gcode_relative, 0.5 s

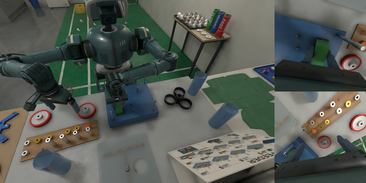R 433 -283 211, 0 0 -100, -41 -91 0, 110. L 412 -44 94, 0 -1 -100, -3 -100 1, 40. Base. Camera 823 -58 693, -62 19 -76, 28 96 1

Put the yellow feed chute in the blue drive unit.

T2 G91 G1 X-0.6 Y-0.2 Z19.8 A0.0 B0.0 C0.0 S59.7
